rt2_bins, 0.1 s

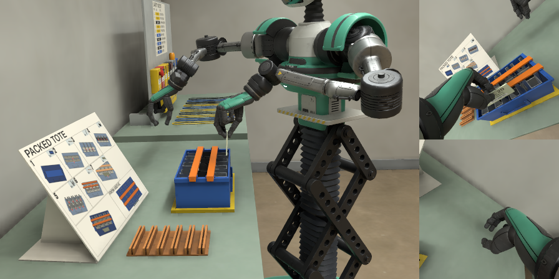R 480 -264 178, 0 0 -100, 82 -58 0, 24, tips 15 27 124, 23 66 125, 6 66 125, -10 40 66, -21 39 60. L 396 72 189, 16 -2 -99, -86 48 -15, 0, tips 15 -40 123, 24 -52 125, 6 -52 125, -10 -43 55, -22 -42 51. Base. Camera 1016 1205 507, -43 -87 -25, -89 45 -4

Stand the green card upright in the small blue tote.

0 128 128 128 128 128 128 190 128 128 128 128 128 128 128 128 128 128 128 128 128 128 128 128 128 128 128 128 128 255 128 128 128 128 128 128 128 128 128 128 128 128 128 128 128 126 130 128
